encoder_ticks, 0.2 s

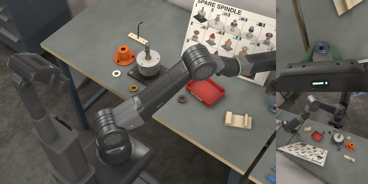R joints 33 64 37 0 79 -33, 618 -446 27, 0 0 -100, 0 100 0, 58. Torso joints 421. Base. Camera -405 -671 1349, 43 45 -78, 64 -77 -9
2427,2781,2467,2048,2945,1671,58,421,0,0,2048

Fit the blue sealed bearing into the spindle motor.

2427,2786,2472,2048,2934,1671,58,421,0,0,2048
